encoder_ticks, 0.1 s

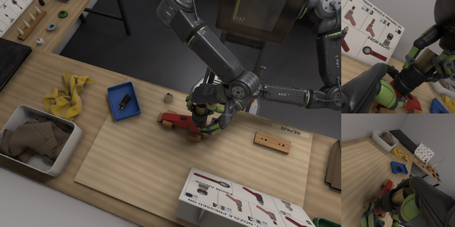R joints 113 3 -116 79 -77 106 -24, 487 -74 204, 0 0 -100, 1 -100 0, 47, tips 15 15 124, 24 78 125, 6 76 125, -10 42 57, -22 41 52. L joints 50 31 -81 113 -13 -47 151, 491 -68 128, 28 -90 -34, -96 -29 0, 53, tips 15 -13 124, 24 -80 126, 6 -82 125, -10 -43 56, -22 -42 51. Torso joints 407. Camera 857 -14 962, -38 -19 -91, -36 93 -4
3330,2087,730,2948,1169,3259,1771,47,15,15,124,24,78,125,6,76,125,-10,42,57,-22,41,52,2621,2399,1124,3328,1902,1512,3763,53,15,-13,124,24,-80,126,6,-82,125,-10,-43,56,-22,-42,51,407

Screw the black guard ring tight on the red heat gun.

3284,2051,731,2779,1297,3338,1964,32,18,49,115,22,60,121,6,58,120,-10,43,56,-22,42,51,2620,2399,1124,3328,1900,1513,3764,38,17,-34,121,23,-70,125,6,-71,123,-10,-43,56,-21,-41,52,407
